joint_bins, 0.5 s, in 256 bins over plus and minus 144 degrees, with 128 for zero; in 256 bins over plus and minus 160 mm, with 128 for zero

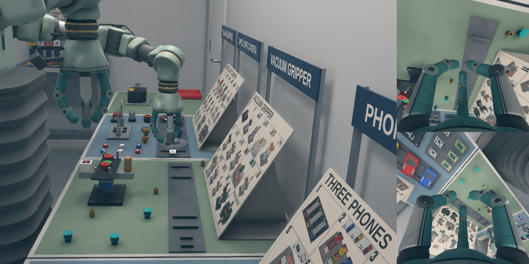R joints 103 59 -87 133 -115 117 113, 355 -254 301, 0 1 -100, -23 97 1, 29, tips 0 -23 146, 20 11 146, -19 12 147. L joints 77 38 -88 95 -132 101 65, 515 202 114, -1 0 -100, 77 63 -1, 18, tips 0 17 146, 15 -8 146, -14 -8 146. Torso joints 480. Base. Camera 504 -1087 523, 8 96 -28, 100 -7 4

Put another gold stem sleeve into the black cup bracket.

128 128 128 128 128 128 128 53 128 128 128 128 128 128 128 128 128 126 120 132 98 129 125 135 32 128 128 128 128 128 128 128 128 128 128 128 128 128
